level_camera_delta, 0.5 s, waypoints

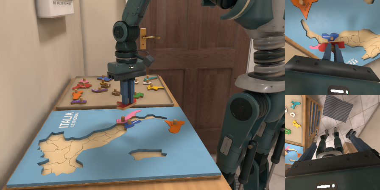R 381 -10 1339, 0 100 0, 81 0 59, 110. L -47 274 770, 0 100 0, -79 0 -61, 11. Base. Camera 375, 0 32 95, 100 0 0

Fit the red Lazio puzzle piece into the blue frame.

R500500500 L470533431499508500490 B500500500
